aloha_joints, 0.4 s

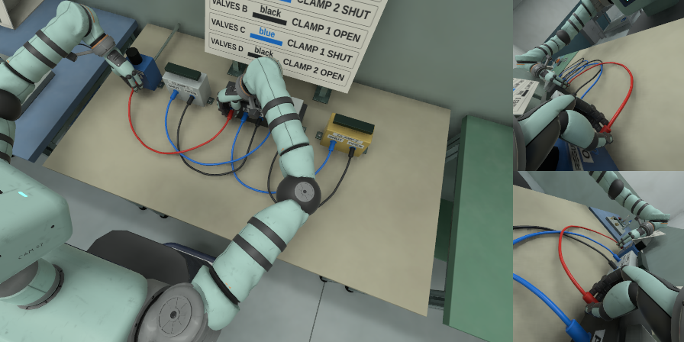R joints 96 49 -61 68 143 -91 -27, 624 -101 45, -1 0 -100, -3 100 0, 10, tips 13 27 105, 21 50 106, 6 50 106. L joints 91 57 -54 62 155 -111 -38, 616 217 44, 0 0 -100, 21 98 0, 9, tips 14 -26 105, 21 -49 106, 5 -47 106. Torso joints 127. Base. Camera 237 -321 687, 35 12 -93, 33 -94 0
[1.586, 0.999, -0.950, 1.090, 2.703, -1.940, -0.664, 0.11, 0.014, -0.026, 0.105, 0.021, -0.049, 0.106, 0.005, -0.047, 0.106, 1.682, 0.859, -1.063, 1.182, 2.494, -1.585, -0.475, 0.12, 0.013, 0.027, 0.105, 0.021, 0.050, 0.106, 0.006, 0.050, 0.106, 0.127, 0.000, 0.000, 0.000]

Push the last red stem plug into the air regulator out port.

[1.602, 0.967, -0.955, 1.022, 2.705, -1.966, -0.681, 0.00, 0.013, -0.034, 0.103, 0.019, -0.044, 0.104, 0.005, -0.042, 0.104, 1.684, 0.855, -1.063, 1.170, 2.495, -1.589, -0.479, 0.00, 0.012, 0.037, 0.102, 0.019, 0.042, 0.104, 0.005, 0.044, 0.104, 0.127, 0.000, 0.000, 0.000]
